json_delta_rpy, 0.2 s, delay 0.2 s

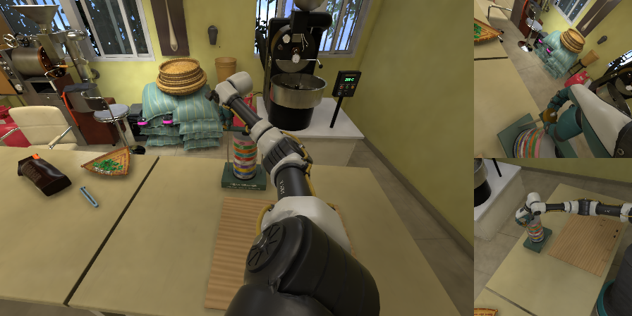R 429 -731 324, -1 0 -100, 78 -63 0, 26, tips 15 26 124, 23 67 125, 7 68 126, -10 40 66, -21 39 60. Base. Head -62 38. Camera 32 -84 748, 37 -69 -63, -88 -47 0

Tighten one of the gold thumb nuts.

{"arm": {"position": {"x": 0.9, "y": 0.0, "z": -0.3}, "rotation": {"roll": 0.2, "pitch": -0.3, "yaw": -20.1}, "grip": 0.09, "thumb": {"thumb_x": -0.2, "thumb_y": -5.9, "thumb_z": 1.7}, "index": {"index_x": 0.2, "index_y": 2.3, "index_z": 1.0}, "middle": {"middle_x": 0.5, "middle_y": 2.0, "middle_z": 1.8}, "ring": {"ring_x": 0.0, "ring_y": -0.1, "ring_z": -2.4}, "little": {"little_x": 0.0, "little_y": 1.0, "little_z": -1.2}}}
